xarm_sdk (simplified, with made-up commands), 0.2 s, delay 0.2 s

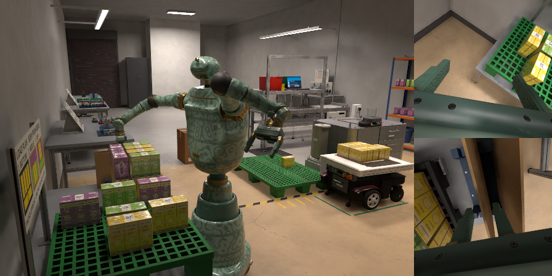R 355 -669 265, 0 0 -100, -23 -97 0, 34. L 220 559 515, 74 16 -66, 21 -98 0, 110. Base. Camera 1082 1409 838, -57 -79 -22, -81 58 0
right.set_servo_cartesian([355.3, -668.8, 264.9, -179.8, -0.2, -13.2])
right.set_gripper_position(259)
left.set_servo_cartesian([219.8, 558.8, 514.5, -180.0, -48.9, 12.2])
left.set_gripper_position(850)
base.move(0.0, 0.0, 0.0)

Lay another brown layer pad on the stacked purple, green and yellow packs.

right.set_servo_cartesian([355.1, -667.9, 265.2, -179.8, -0.3, -13.1])
right.set_gripper_position(34)
left.set_servo_cartesian([219.8, 559.0, 514.4, -180.0, -48.9, 12.2])
base.move(0.0, -0.1, 0.0)
